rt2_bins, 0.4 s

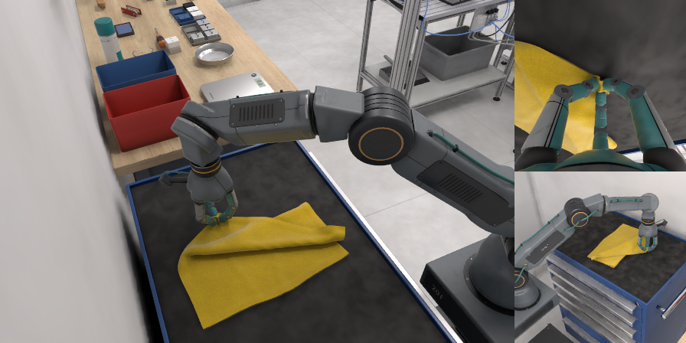R 598 -338 978, 1 -1 -100, -82 -57 0, 9, tips 0 -11 148, 10 6 148, -11 7 147. Camera 701 268 1680, -24 -69 -69, -92 38 -6

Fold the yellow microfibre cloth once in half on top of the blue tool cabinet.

0 128 129 136 130 129 123 255 128 129 127 126 127 127 129 127 127
